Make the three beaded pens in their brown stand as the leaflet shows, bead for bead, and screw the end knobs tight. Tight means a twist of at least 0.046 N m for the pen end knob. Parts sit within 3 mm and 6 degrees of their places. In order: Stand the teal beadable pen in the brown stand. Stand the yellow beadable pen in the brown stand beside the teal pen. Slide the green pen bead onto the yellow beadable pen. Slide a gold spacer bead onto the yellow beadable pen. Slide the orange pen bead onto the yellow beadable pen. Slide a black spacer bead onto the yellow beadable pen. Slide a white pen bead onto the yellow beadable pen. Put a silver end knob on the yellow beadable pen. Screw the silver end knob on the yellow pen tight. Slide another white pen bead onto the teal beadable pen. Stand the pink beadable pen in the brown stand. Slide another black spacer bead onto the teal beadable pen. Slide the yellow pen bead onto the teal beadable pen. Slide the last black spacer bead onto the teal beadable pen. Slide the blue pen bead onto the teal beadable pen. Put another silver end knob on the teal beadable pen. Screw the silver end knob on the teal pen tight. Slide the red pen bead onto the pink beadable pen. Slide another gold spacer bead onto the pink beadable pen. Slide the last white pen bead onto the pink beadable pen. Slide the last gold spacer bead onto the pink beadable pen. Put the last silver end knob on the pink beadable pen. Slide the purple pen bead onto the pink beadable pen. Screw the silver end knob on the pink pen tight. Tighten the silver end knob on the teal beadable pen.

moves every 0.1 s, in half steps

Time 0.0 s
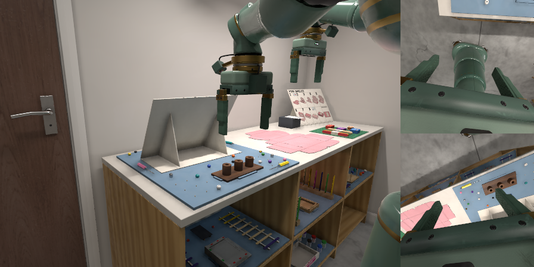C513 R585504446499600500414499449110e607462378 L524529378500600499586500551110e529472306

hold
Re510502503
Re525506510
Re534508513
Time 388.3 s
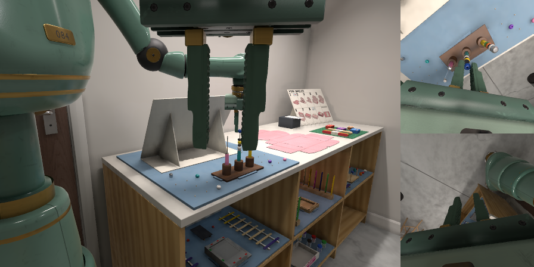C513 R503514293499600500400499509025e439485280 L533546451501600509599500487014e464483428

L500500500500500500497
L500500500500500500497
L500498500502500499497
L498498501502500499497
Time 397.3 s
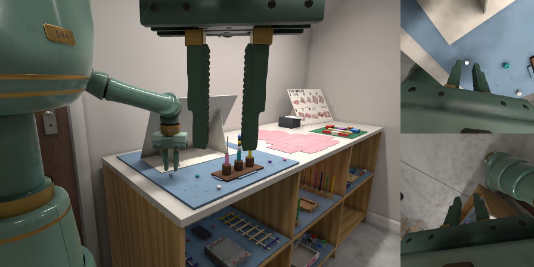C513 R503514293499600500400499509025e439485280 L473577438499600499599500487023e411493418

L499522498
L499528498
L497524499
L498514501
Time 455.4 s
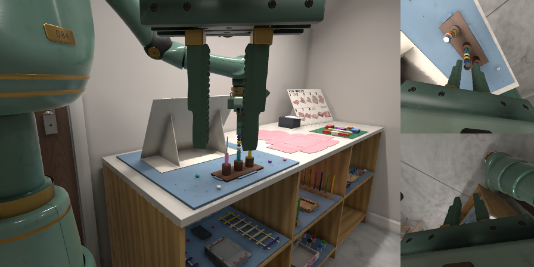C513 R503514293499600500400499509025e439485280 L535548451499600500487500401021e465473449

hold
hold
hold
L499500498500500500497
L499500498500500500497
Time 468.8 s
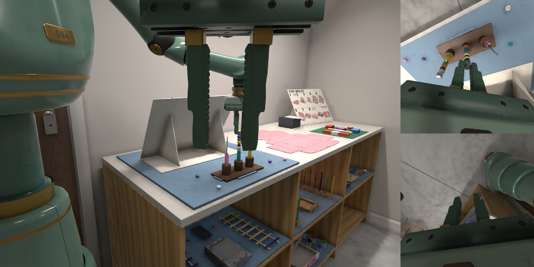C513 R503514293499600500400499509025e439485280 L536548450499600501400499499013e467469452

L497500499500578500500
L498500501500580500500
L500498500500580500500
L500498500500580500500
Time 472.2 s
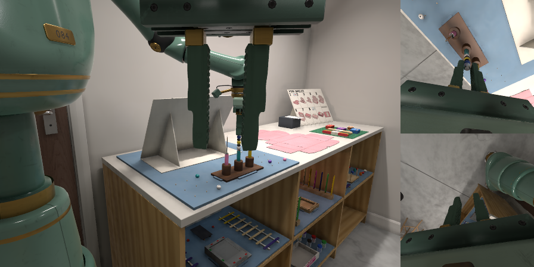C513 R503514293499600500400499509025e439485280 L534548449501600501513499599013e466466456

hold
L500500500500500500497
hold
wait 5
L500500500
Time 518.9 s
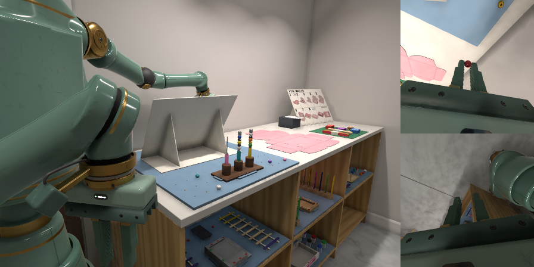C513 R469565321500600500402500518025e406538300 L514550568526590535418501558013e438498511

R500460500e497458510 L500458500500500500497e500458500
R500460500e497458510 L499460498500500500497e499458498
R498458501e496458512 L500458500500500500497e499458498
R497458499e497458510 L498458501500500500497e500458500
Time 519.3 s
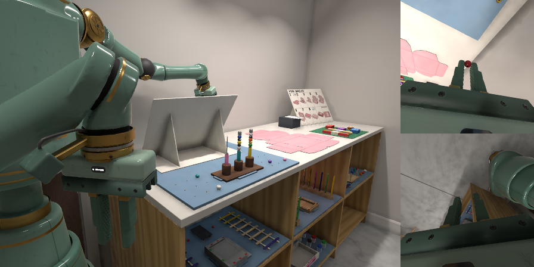C513 R469557321500600500402500518025e406529302 L514541568526590535418501558013e438488511

R499460498e497460510 L500458500500500500497e500458500
R500460500e498460511 L500460500500500500497e501458497
R500458500e499458509 L500458500500500500497e501458497
R500458500e499458509 L499458498500500500497e499458498
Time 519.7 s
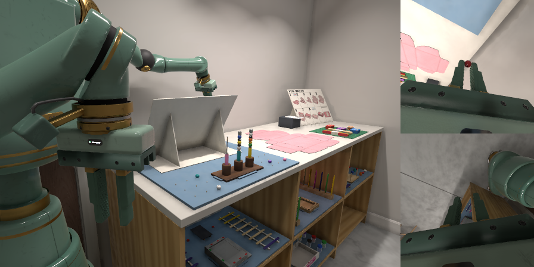C513 R469548321500600500402500518025e405520304 L514532568526590535418501558013e438479510

R500458500e498458507 L497458499500500500497e500458500
R498458501e498458507 L500458500500500500497e502458499
R498462501e498460511 L500462500500500500497e503458497
R500460500e499458509 L499458498500500500497e501458497
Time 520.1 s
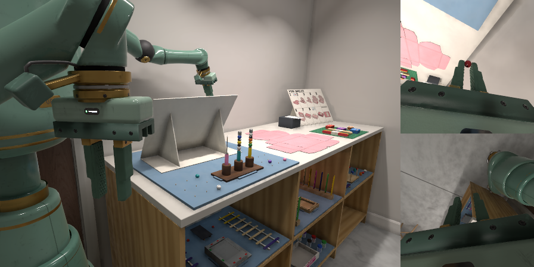C513 R469539321500600500402500518025e405511306 L514523568526590535418501558013e439470510

R499456498e499456504 L498456501500500500497e500456500
R497456499501500502500e499458504 L500456500500500500497e502456499
R498460501e498458511 L500458500500500500497e502456499
R500460500e499458509 L499458498500500500497e502456499
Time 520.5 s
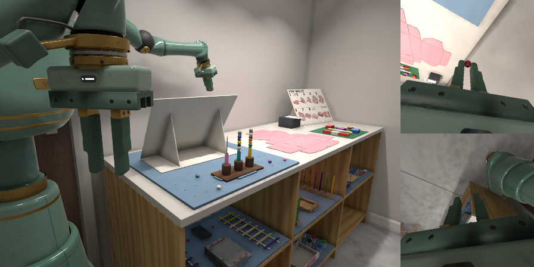C513 R469530321499600501402499518025e405502307 L514514568526590535418501558013e439460510

R500458500e498458507 L500456500500500500497e500456500
R499460498e498462513 L498460501500500500497e501458497
R498468501e494468530 L498468501500500500497e503460497
R500476500e495474527 L499478498500500500497e503468497
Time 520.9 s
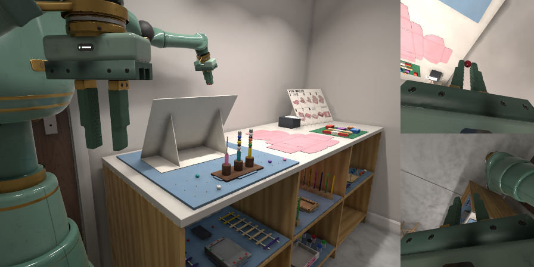C513 R469523321499600501402499518025e404493311 L514507568526590535418501558013e439451509

R500486500 L500486500500500500497
L500494500500500500497
L500496500500500500497
L500496500500500500497
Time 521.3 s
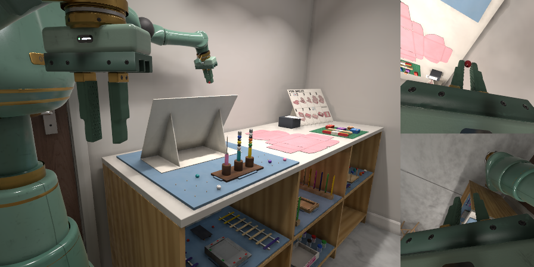C513 R469520321499600501402499518025e404492312 L514504568526590535418501558013e439449509

L498498501500500500497
L498498501500500500497
L501496496500500500497
L505496485500500500497
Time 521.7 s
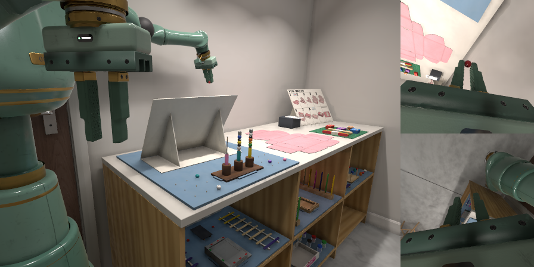C513 R469520321499600500402499518025e404492312 L514504568526590535418501558013e439449509

L511496471500500500497
L519498451500500500497
L529498432500500500497
L536498417500500500497
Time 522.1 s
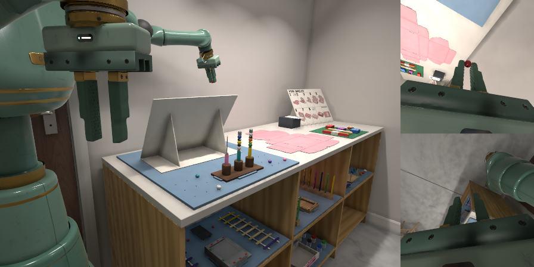C513 R469520321499600500402499518025e404492312 L517504560526590535418501558013e438452509

L538496410500500500497
L537496406498500501497
L532498406498498501497
L526500406500496500497
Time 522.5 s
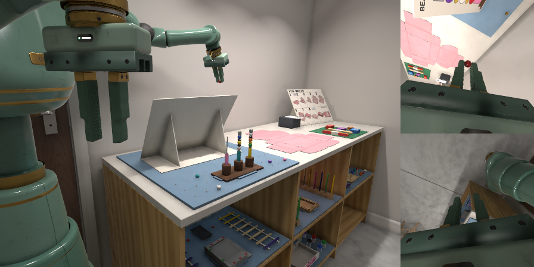C513 R469520321499600500402499518025e404492312 L526503538525590535418501557013e441456505

L522504401500494500497
L520506400498492501497
L516506401498492501497
L512508402500494500497
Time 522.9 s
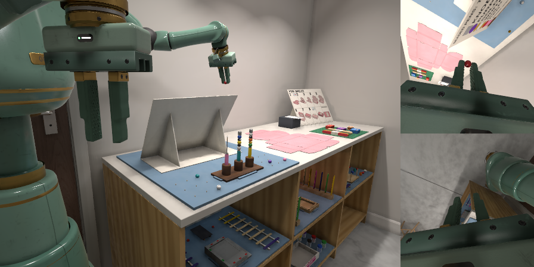C513 R469520321499600500402499518025e404492312 L530504520523590536415501553013e445462498

L508514404500494500497e518534455
L502522404
L498528405500496500497
L494534406
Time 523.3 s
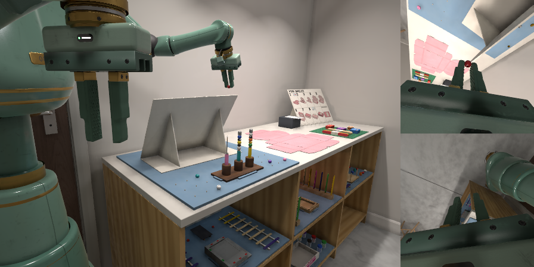C513 R469520321499600500402499518025e404491312 L532509496522590537413501549013e448469489

L491538410498500501497
L489542410
L488544413500500500500
L489544410
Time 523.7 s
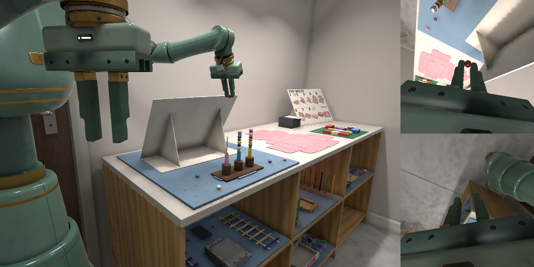C513 R469520321499600500402499518025e404491312 L530518477522590537413501549013e448476480

L491544410500500500497
L491542414500500500497
L489542421500500500497
L491538438500500500497
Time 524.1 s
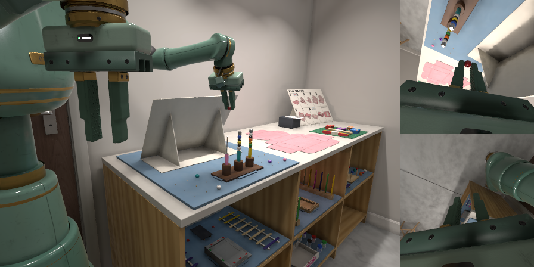C513 R469520321499600500402499518025e404491312 L528527459522590537413501549013e449481470

L492538448498500501497
L493540456
L496538463
L498534471
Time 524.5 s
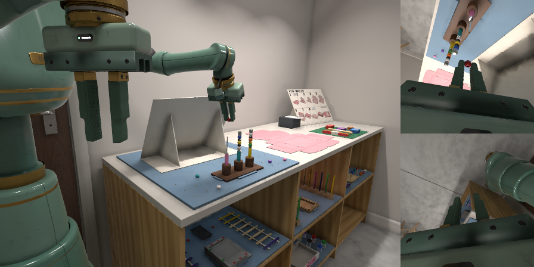C513 R469520321499600500402499518025e404491312 L527535450521590537413501549013e450483463

L498530475
L498526482
L498520488
L500512494
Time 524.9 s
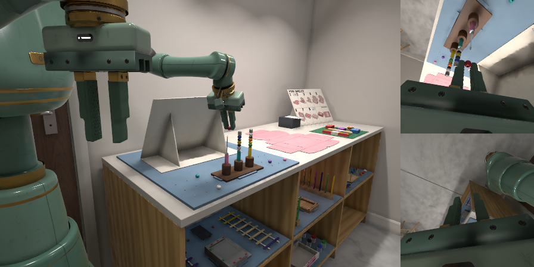C513 R469520321499600500402499518025e404491312 L526542445521590537413501549013e451483460

L499506496
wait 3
L500498500500500500497
L500498500500500500497
L500500500500500500497
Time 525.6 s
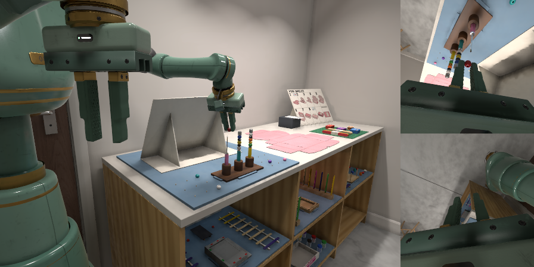C513 R469520321499600501402499518025e404491312 L526543444521591537413501549013e451483459

L498500501500500500497
L498498501500500500497
L500498500500500500497
L500500500500500500497
L500500500500500500497
L498500501502500499497
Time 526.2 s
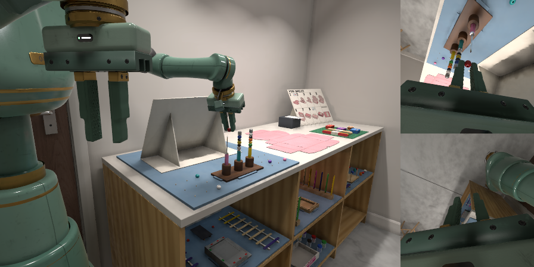C513 R469520321499600501402499518025e404491312 L527543444521590537413501549013e451483459

L498498501501500497497
L500498500500500500497
L500498500500500500497
L499500498
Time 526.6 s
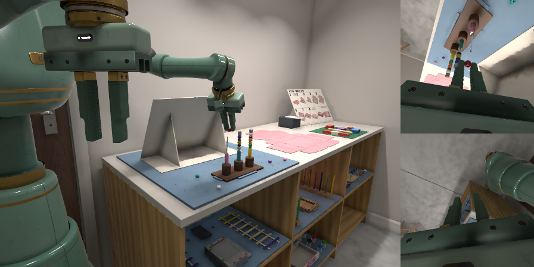C513 R469520321499600501402499518025e404491312 L526543444522590537413501549013e451483459

L496504495500500500497
L493504492500500500497
L492504490500500500497
L492504490500500500497
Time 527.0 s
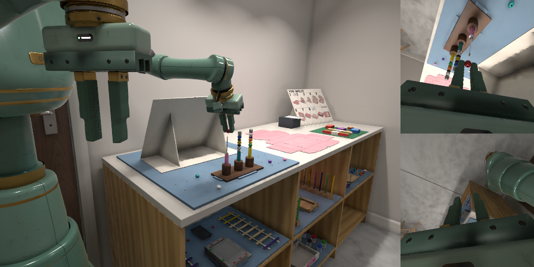C513 R469520321499600501402499518025e404491312 L525544443522590537413501549013e450484458

L494504489500500500497
L495504491500500500497
L496504495500500500497
L497504499500500500497
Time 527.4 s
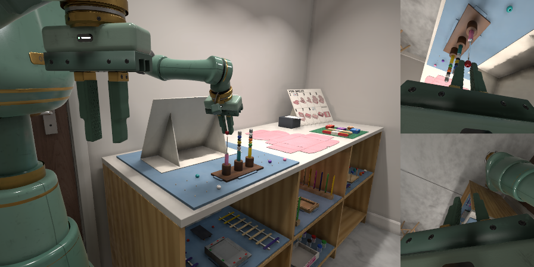C513 R469520321499600501402499518025e404491312 L524545441522590537413501549013e450484457

L498502501500500500497
L499500503500500500497
L501500502500500500497
L500500500500500500497
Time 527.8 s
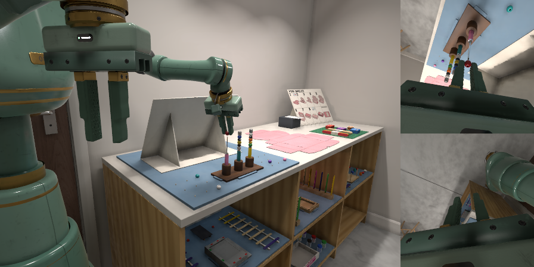C513 R469520321499600501402499518025e404491312 L525545441522590537413501549013e450484457

L500498500500500500497
L498498501500500500497
L498500501500500500497
L498500501500500500497
L500498500500500500497
L500498500500500500497
L500500500500500500497
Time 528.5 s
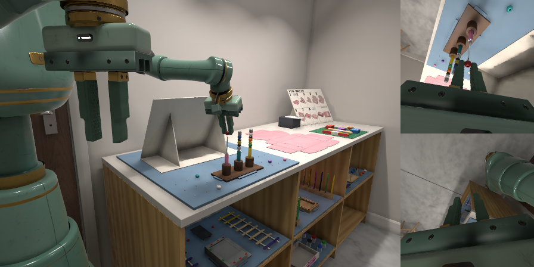C513 R469520321499600501402499518025e404491312 L524545441522590537413501549013e450484457

L500500500500500500497
L499500498500500500497
L499500498500500500497
L500502500500500500497
L500504500500500500497
L500506500499500498497
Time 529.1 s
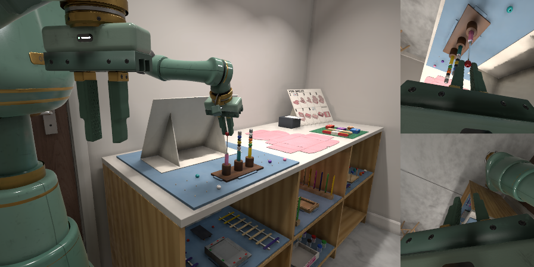C513 R469520321499600501402499518025e404491312 L525546441522590537413501549013e450484457

L500504500499500498497
L501504502
L500504500500500500497
L500506500500500500497
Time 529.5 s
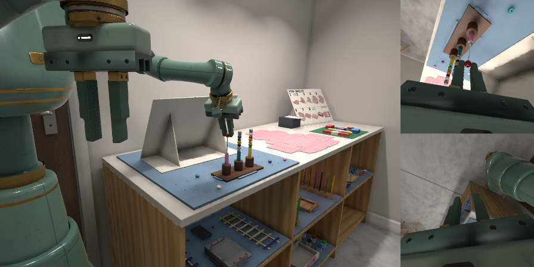C513 R469520321499600501402499518025e404491312 L525547441522590537413501549013e450484457

L498510501500500500497
L498510501500500500497
L500510500500500500497
L500510500500500500497
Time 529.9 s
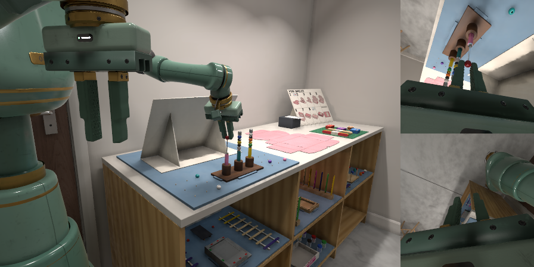C513 R469520321499600501402499518025e404491312 L525549441522590537413501549013e450484456

L500510500500500500497
L499510498498500501497
L499510498498500501497
L498510501500502500497
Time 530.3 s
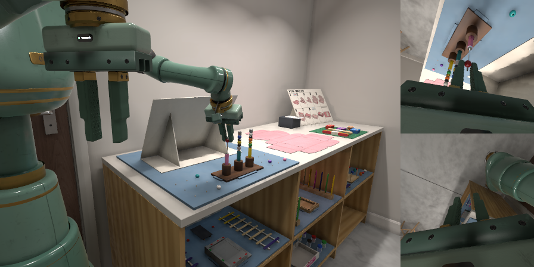C513 R469520321499600501402499518025e404491312 L525552441522590537413501549013e450484456

L499510503500502500497
L499512503500500500500
L500510500500500500497
L499510498500500500497
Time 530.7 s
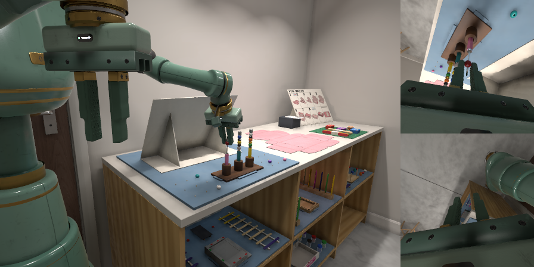C513 R469520321499600501402499518025e404491312 L525554441522590537413501549013e451484455

L498512501500500500497
L498512501500500500497
L500510500499500498497
L500510500500500500497
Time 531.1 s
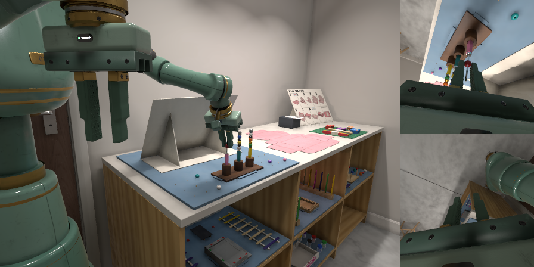C513 R469520321499600501402499518025e404491312 L525557441522590537413501549013e451484454

L500510500500500500497
L500510500
L500510500500500500497
L498510501500500500497
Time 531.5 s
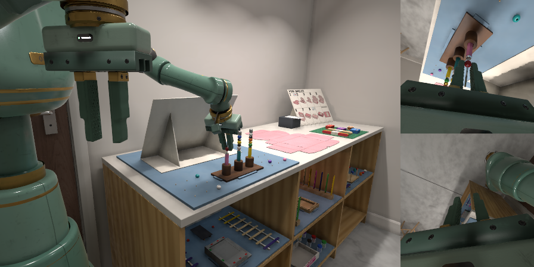C513 R469520321499600501402499518025e404491312 L525559442522590537413501549013e452483453

L499510498500500500497
L499506498500500500497
L500502500500500500497
hold
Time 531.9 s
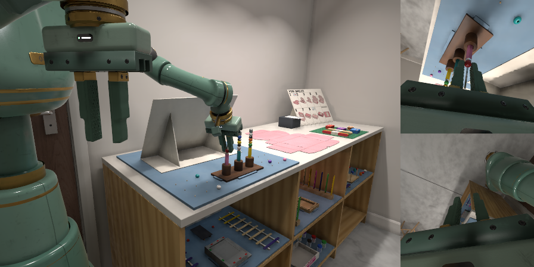C513 R469520321499600501402499518025e404491312 L525561441522590537413501549013e452483452

L498500501500500500497
L498500501500500500497
L498500501500500500497
L500500500500500500513
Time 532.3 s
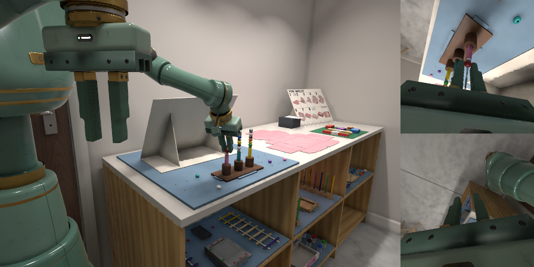C513 R469520321499600501402499518025e404491312 L525561441522590537413501549016e452483452

hold
L500498500
hold
hold
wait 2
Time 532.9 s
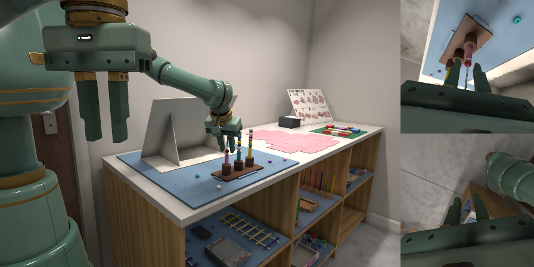C513 R469520321499600501402499518025e404491312 L525561441522590537413501549026e452483452

Le489508487
Le484514478
Le483514476
Le485512476
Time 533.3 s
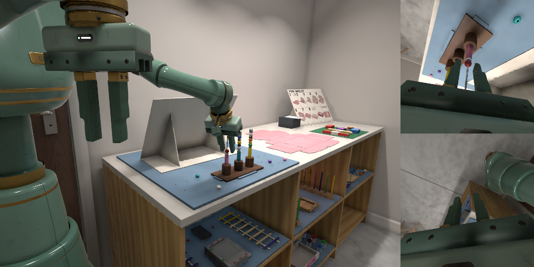C513 R469520321499600501402499518025e404491312 L525561441521591537413501549026e449485449

Le486510477
hold
hold
L500496500
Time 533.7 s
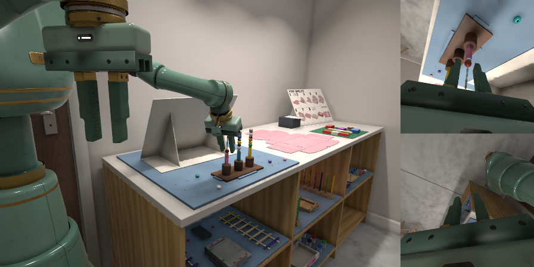C513 R469520321499600501402499518025e404491312 L525561441522590537413501549026e448487446

L499490498
L497480499
L498472501
L500466500
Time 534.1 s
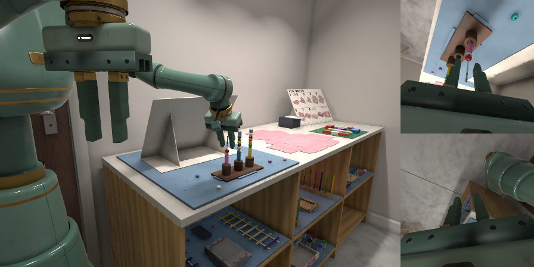C513 R469520321499600501402499518025e404491312 L525556441522590537413501549026e446488447

L498462501
L498462501
L499460503
L499456504
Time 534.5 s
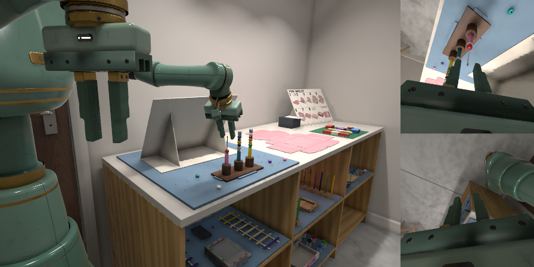C513 R469520321499600501402499518025e404491312 L524547442522590537413501549026e444489447

L499452509
L498444520
L499438532500500500503
L500434542
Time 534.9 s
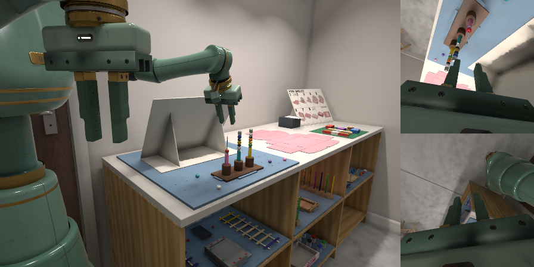C513 R469520321499600501402499518025e404491312 L524535446522590536413502550029e443490449

L500430553500500500497
L499430562499502503500
L498434566497502503497
L501444574496506506500
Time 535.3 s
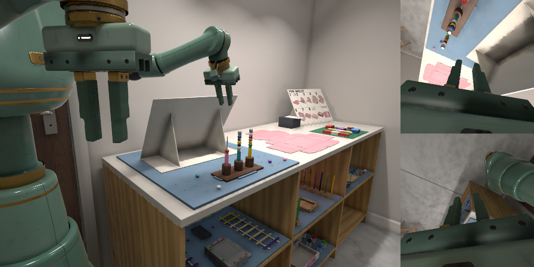C513 R469520321499600501402499518025e404491312 L524521460522592534414501551024e442490453

L502452582492508507500
L503458586488510508500
L504462588488510508500
L502466590488512508500
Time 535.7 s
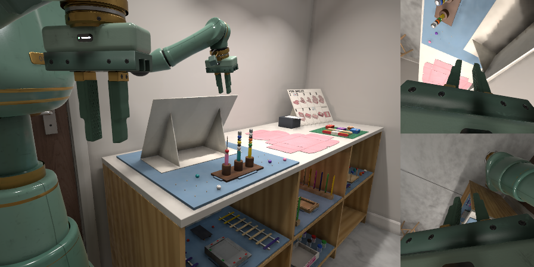C513 R469520321499600501402499518025e404491312 L525512478518595525418501558024e446486462

L500466591490510508503
L495472593492508507500
L490478593493508505497
L483484597494506502500
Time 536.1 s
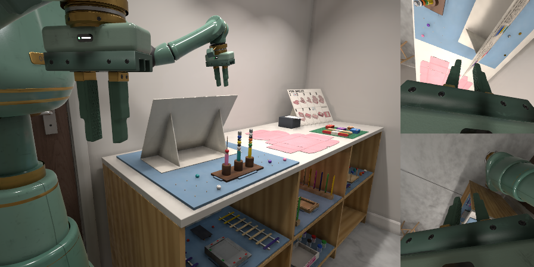C513 R469520321499600501402499518025e404491312 L523507498515597517422501563024e449480473

L478490595496502501497
L476494595
L477498591
L476502593
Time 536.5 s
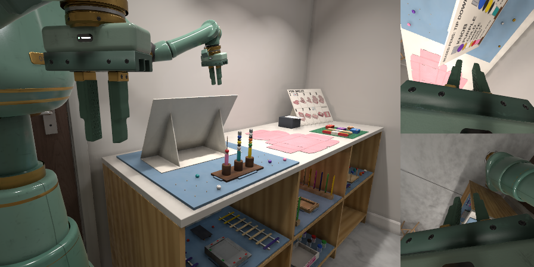C513 R469520321499600501402499518025e404491312 L518506518515598516423501563022e446475485

L473504592
L467506592
L462510590502500499500
L457516587
